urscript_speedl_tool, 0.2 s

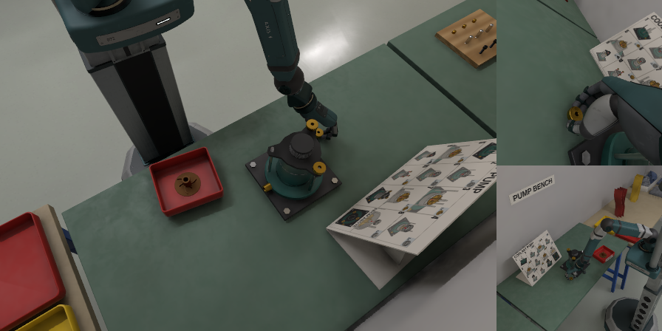R 216 822 529, 0 100 0, 95 0 -32, 23, tips 15 29 123, 24 67 125, 7 67 124. Base. Camera 837, 0 89 45, 100 0 0

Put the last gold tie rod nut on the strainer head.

speedl(in_tool([0.001, 0.001, -0.023, 0.00, 0.00, 0.00]), a=5)
rq_move(233)
set_thumb([0.000, 0.000, 0.000])
set_index([0.000, 0.000, 0.000])
set_middle([0.000, 0.000, 0.000])
set_base([0.000, 0.000, 0.00])
